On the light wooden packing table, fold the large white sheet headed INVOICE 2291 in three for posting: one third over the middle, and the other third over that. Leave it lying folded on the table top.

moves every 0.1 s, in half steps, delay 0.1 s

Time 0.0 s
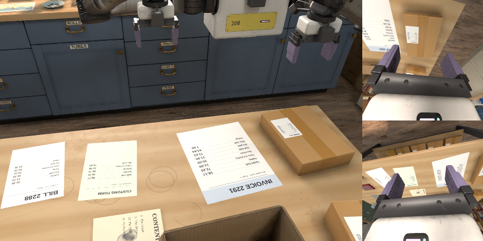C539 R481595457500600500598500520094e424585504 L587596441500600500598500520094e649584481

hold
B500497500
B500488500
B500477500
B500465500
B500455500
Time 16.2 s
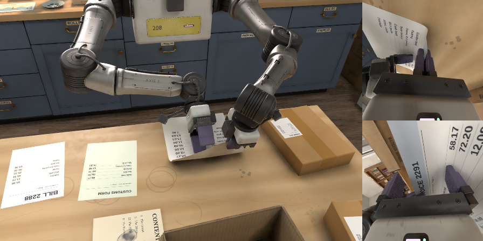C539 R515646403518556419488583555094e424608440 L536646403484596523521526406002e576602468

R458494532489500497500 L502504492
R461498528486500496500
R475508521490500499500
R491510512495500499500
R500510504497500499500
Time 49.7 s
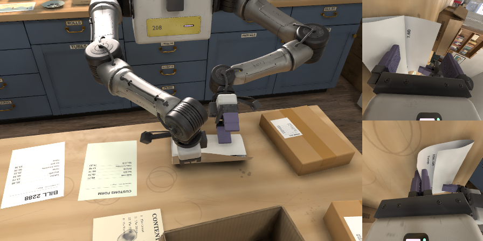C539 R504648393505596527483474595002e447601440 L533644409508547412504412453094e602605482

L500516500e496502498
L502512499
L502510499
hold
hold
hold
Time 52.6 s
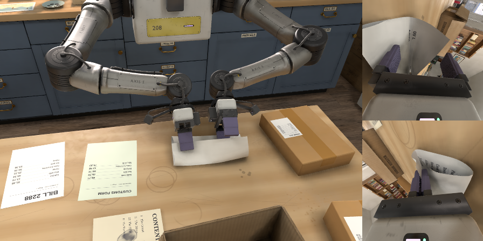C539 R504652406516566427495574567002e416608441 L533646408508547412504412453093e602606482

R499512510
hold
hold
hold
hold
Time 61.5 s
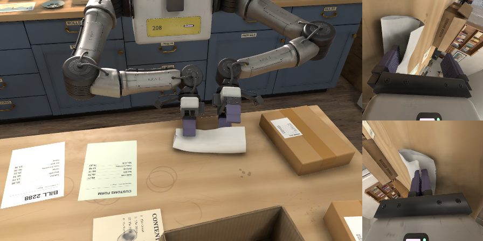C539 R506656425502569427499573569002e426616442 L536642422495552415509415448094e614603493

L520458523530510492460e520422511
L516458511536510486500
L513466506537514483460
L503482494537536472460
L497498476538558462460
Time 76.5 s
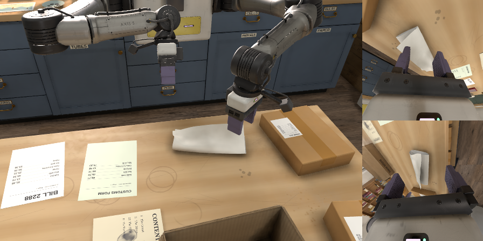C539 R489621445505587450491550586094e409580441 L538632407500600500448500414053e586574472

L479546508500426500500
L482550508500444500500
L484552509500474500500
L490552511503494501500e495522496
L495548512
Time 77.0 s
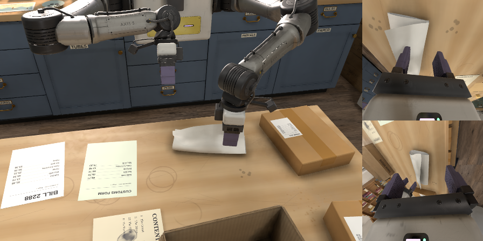C539 R489621445505587450491550586094e409580441 L533645410500600500492500400053e583579470

L500540512503500501500
L502538511
L502534508502500499500
L500532504
L499526503
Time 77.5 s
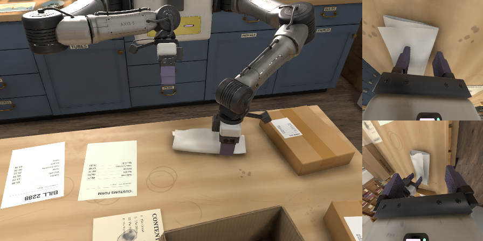C539 R489621445505587450491550586094e409580441 L533656412500600503492503400053e584585470

L500518500
L502512499
hold
L500508500500500500496
hold
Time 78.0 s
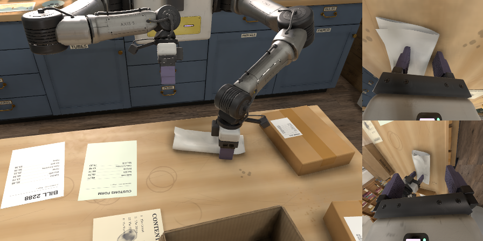C539 R489621445505587450491550586094e409580441 L533659412500600502492502400052e584586470

L500508500500500500492
L501508497
L501508497502500499495
L501508497
L499508498500500500497
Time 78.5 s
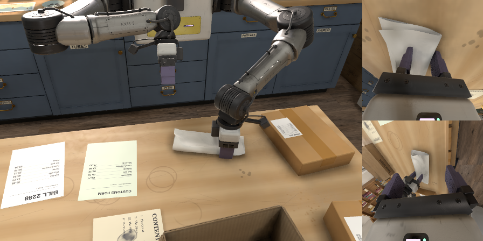C539 R489621445505587450491550586094e409580441 L533659412501600503492503400041e583586469

hold
L500508500
hold
hold
L500508500500500500497
L501508497500500500492
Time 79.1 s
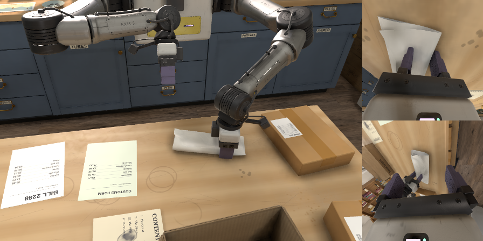C539 R489621445505587450491550586094e409580441 L533659411501600503492503400038e583586469

L501508497
L499508498498500501496
L501508497
L501508497
hold
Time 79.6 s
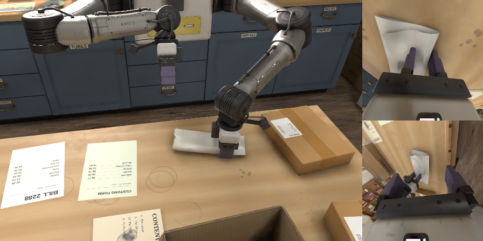C539 R489621445505587450491550586094e409580441 L533658410501600503492503400031e582587469

hold
hold
L499508498500502500493
L500508496500502500490
L500508496
L500508496e497502499
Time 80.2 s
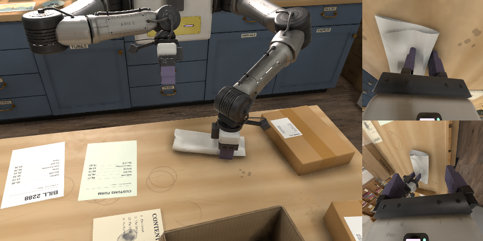C539 R489621445505587450491550586094e409580441 L533659409501600503492503400031e581587469

L500508496e494500497
L500510496501500502490
L498510497499500503490
L499512498498500501490
L499512498498500501490
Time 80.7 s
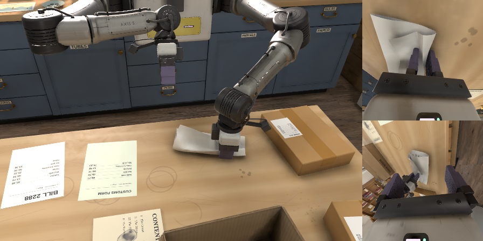C539 R489621445505587450491550586094e409581441 L533658408500600503492503400017e580586468

L500514500500500500494
hold
L500512500498500501500
hold
L501512502
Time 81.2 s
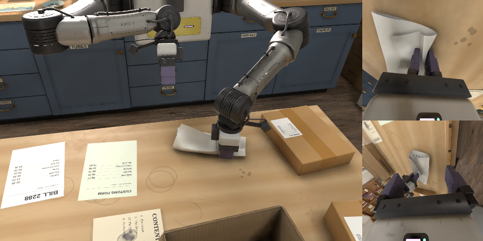C539 R489621445505587450491550586094e409581441 L533658408500600503492503400016e580587468

hold
hold
L500512504500500500515
L501512506500500500509
L502508511
L501508513
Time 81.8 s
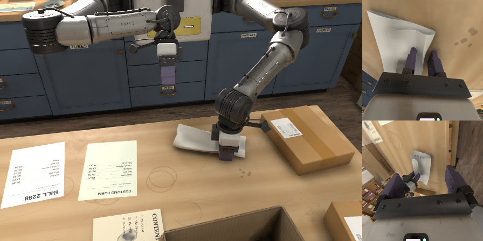C539 R489621445505587450491550586094e409581441 L533659408500600503492503400031e580587468

L500508512
L501508509500500500511
L501508509
L502506511
L501506509
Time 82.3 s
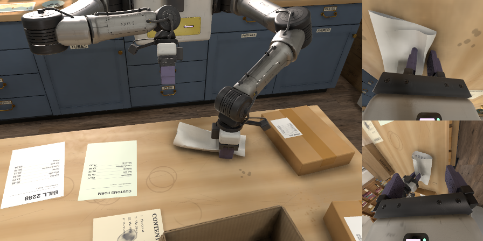C539 R489621445505587450491550586094e409581441 L533659410500600503492503400034e582586469

hold
L499500503
L501494502
L499486498
L500480496498500501500
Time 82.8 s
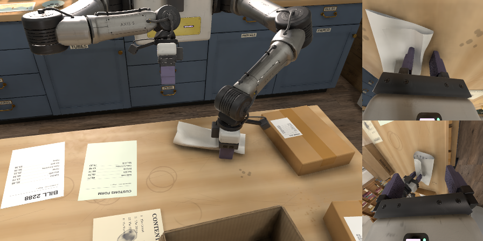C539 R489621445505587450491550586094e409581441 L533658411500600503492503400036e582586469

L499478494
L500478493497500499500
L500474493496500500500
L501470495496500500500e504480502
L506464494e501474502
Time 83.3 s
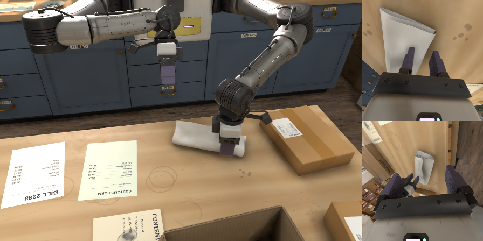C539 R489621445505587450491550586094e409580441 L533651409500600500492500400036e583582470

L509458492
L515450494
L520446498500500500540
L523444500500500500540
L524444502500500500540
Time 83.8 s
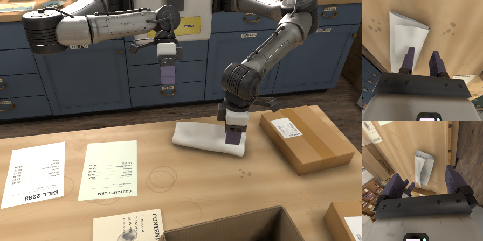C539 R489621445505587450491550586094e409580441 L537638408500600500492500400036e586575472

L524440505500500500540e515462514
L526440508500500500540
L531438510500500500540
L529442511
L519462505
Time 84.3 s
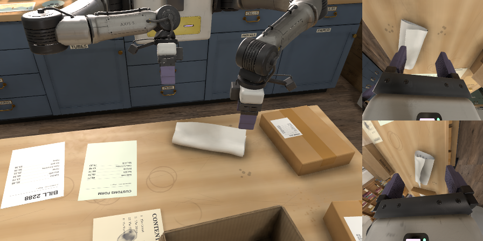C539 R489621445505587450491550586094e409580441 L544622410500600500492500400077e591566477

L505488501
hold
hold
R528518500496506500460 L490514494500532500460
R556534500491514501460e579504484 L480528489500564500460e482518485
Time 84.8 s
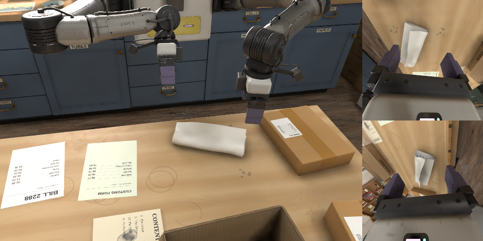C539 R489622445505586450492550586094e412581441 L545619410500600500489500401094e591567477

R564542499489516502460e591496486 L477534488500574500460
R560538495488516500500e583500491 L478532490500574500500
R551538491488516500460e577504497 L477532493500574500460
R545540490488516500460e575492502 L480532493500574500462
R540538486488516500460e564498502 L483530494500574500500
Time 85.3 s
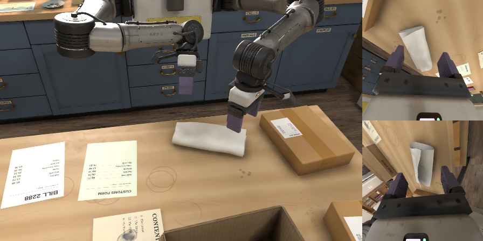C539 R505633444496581441504559581067e435580439 L539628407500600500428500431068e586573473

R534536482488516500460e552514502 L483528494498574501500
R526538480489516502460e546520503 L484530496498574501500
R520538479491514501462e537508504 L486530496500574500500
R514536473495508499500e532492507 L489528497500576500500
R513534467497504499500 L491528496498570501500
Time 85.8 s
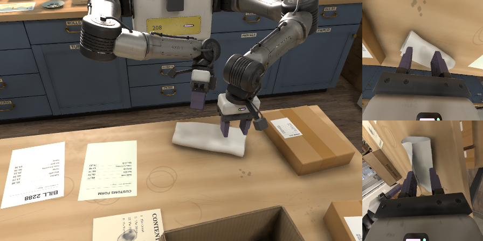C539 R513643439487575435515566573022e447582440 L535636406500600501400500494044e583579470

R510534466 L490528499498542501500
R508536470 L492526502500516500500
R503536477 L493526504
R501534486 L493526504
R499534494 L496526505
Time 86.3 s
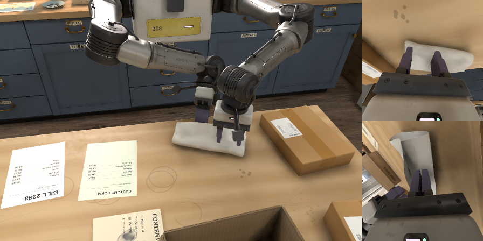C539 R515653431486574435516567573004e449588440 L533643406500600500402500521044e583584470

R499530498 L497524506e500502500
R500518500 L499514505
hold
hold
hold
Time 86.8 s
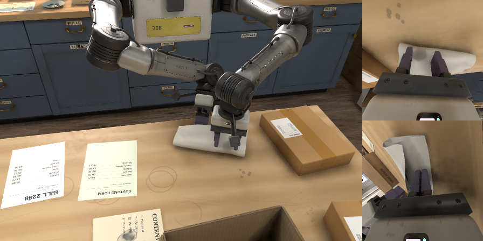C539 R515657430486574434516567572002e449590440 L532647407500600500402500521044e583585469

hold
hold
hold
hold
hold
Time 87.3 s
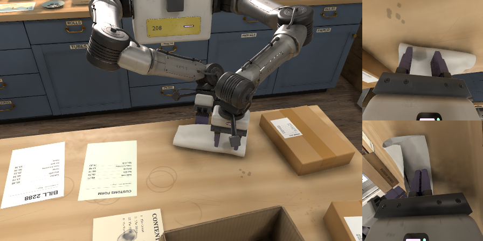C539 R515657430486574434516567572002e449590440 L532647407500600500402500521044e583585469

hold
L501512502
L501524502
L501524502
L499518498
L499514494
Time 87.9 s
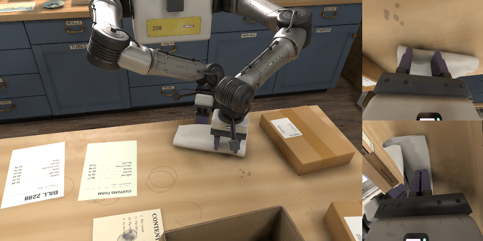C539 R515657430486574434516567572002e449590440 L532651407500600500402500521044e582587469

L498514492
L499510491
L498508489
L497510490
L498510492
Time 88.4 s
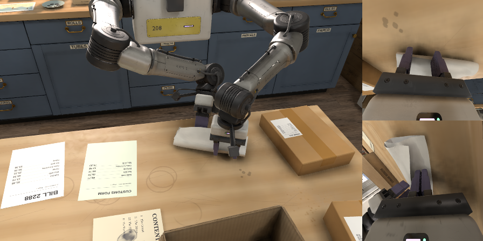C539 R515657430486574434516567572002e449590440 L532654404500600500402500521044e579590468

L498514492
L498516492
L499518494
L500518496
L499518498
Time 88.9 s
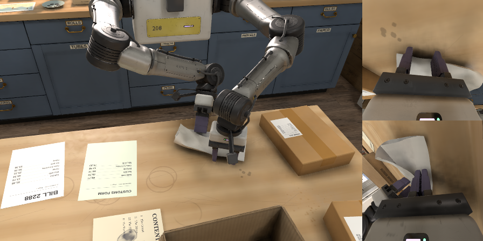C539 R515657430486574434516567572002e449590440 L531658402500600500402499521044e576593467

L499518498
L500516500
hold
hold
hold
hold
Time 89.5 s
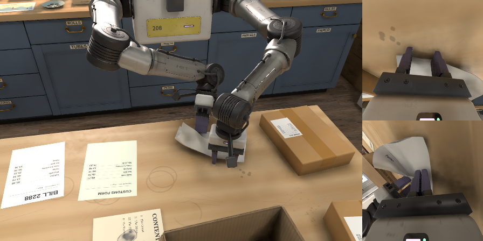C539 R515657430486574434516567572002e449590440 L531659401500600501402500521044e576593467

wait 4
L501506502
L502494503
L501484506
L502478508
L503476512
L502476515
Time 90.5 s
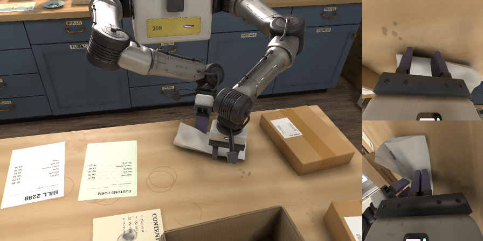C539 R515657430486574434516567572002e449590440 L532654403500600500402500521044e578591468

Re502504499 L502476515e515476505
L504474514
L503472510
L501474509
L500482504
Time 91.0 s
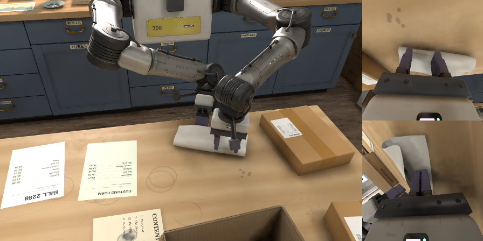C539 R515657430486574434516567572002e449590440 L532647406500600500402500521044e582585469

hold
hold
hold
hold
hold
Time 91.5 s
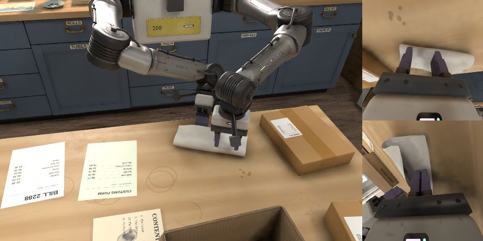C539 R515657430486574434516567572002e449590440 L532646406500600500402500521044e582585469

L499502503
hold
hold
hold
hold
L471502510
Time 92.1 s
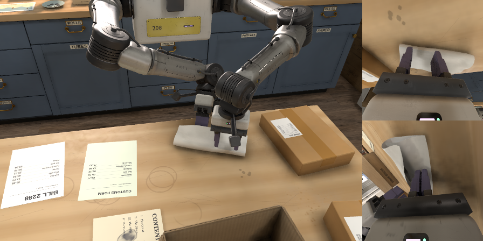C539 R515657430486574434516567572002e449590440 L532646406500600500402500521044e582585469

L443504517
L429506521
L431504520e462496487
L432504519e461492488
L437504519
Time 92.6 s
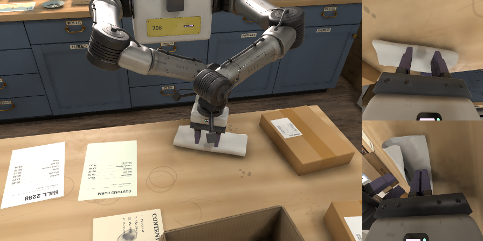C539 R515657430486574434516567572002e449590440 L515647411500600500402500521044e573585466

L460514514
L485522506
L500522500
L501518497
L500516496
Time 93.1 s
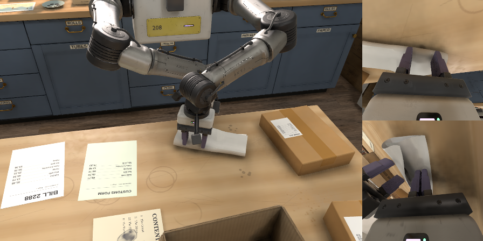C539 R515657430486574434516567572002e449590440 L510652412500600500402500521044e569587465

L499514494
L497510490
L497508490
L498510492
L498512492
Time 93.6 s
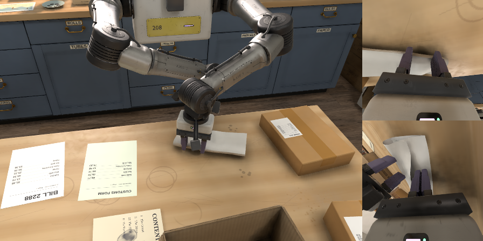C539 R515657430486574434516567572002e449590440 L509654409500600500402500521044e567590464

L498516492
L499518494
L497518495
L499516494
L498518497
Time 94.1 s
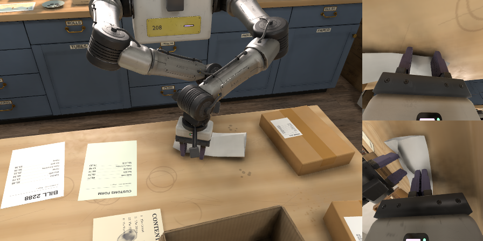C539 R515657430486574434516567572002e449590440 L509658407500600500402500521044e564593464

L500520500
hold
hold
L499506503
L499496503
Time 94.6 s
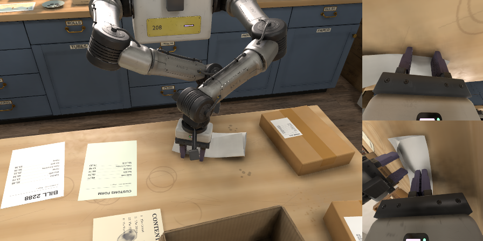C539 R515657430486574434516567572002e449590440 L509659407500600501402500521044e564593464

L500486504
L502478508e510476501
L503476512e513474502
L502474515
L502474515
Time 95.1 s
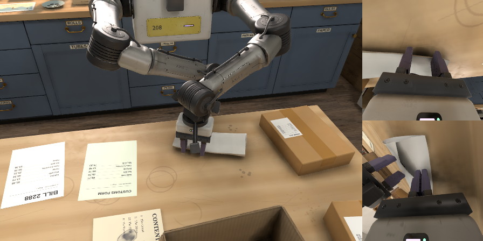C539 R515657430486574434516567572002e449590440 L509653409500600500402500521044e567589464

L503474512
L503472510
L501470506
L499480503
L498494501
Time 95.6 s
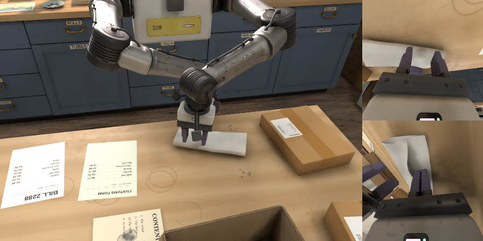C539 R515657430486574434516567572002e449590440 L510646411500600500402500521044e569585465

hold
hold
R497506502 L510478497500494500500
R497502502 L521456492500490500500
R499494503 L529448490500488500500
R500486507 L530454492500486500540
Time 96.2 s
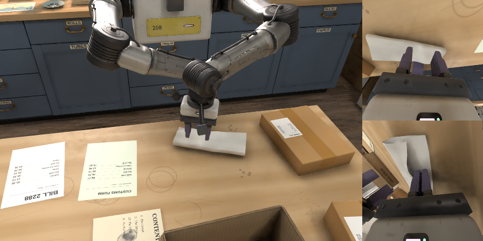C539 R515656430486574435516567573004e449589440 L513639409500600500401500515044e571581466

R503476517 L531460493500480500540e516470507
R504468526500500500497 L534464494500474500540
R500462535500500500503 L536468495500470500540
R491458540 L538468494500470500540
R487454540 L538470494500470500540
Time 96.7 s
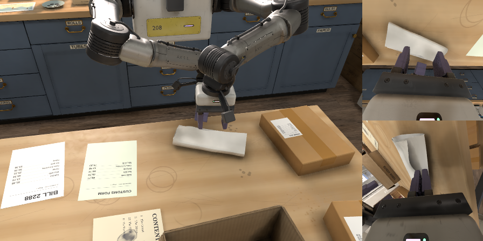C539 R514647438486574435516567573001e449585440 L523629408500600500400500491063e577575468

R483454538500500500540e494464501 L539472496500470500500
R480456533506500499540e488450503 L542474496502470499500
R476458526511500498540e476444503 L545476497502468499500
R467460519513500499540e464452502 L547478498500468500500
R459460517515500498540 L550482498500470500500
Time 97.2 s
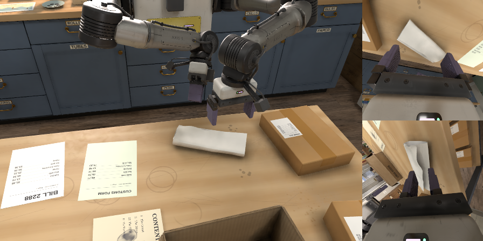C539 R508635446487579439516562577035e444572441 L535621407500600500407500462094e584571472

R454460516514502496540 L551486500500470500500
R446462511514502496540 L548490499500472500500e525486515
R440462505515500498540 L531494501500482500500e515488510
R442464499512500497500
R461480500
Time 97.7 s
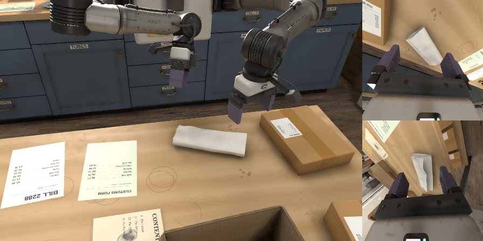C539 R493625449490586450518551584080e424567441 L544619407499600500417499445094e589569475

R486494499503500501500
hold
hold
R500500500
hold
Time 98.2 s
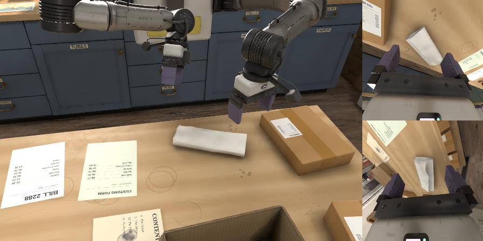C539 R492624448490587451518550585093e422566442 L544619407499600500416500445094e589569475

hold
L501500497
hold
hold
hold
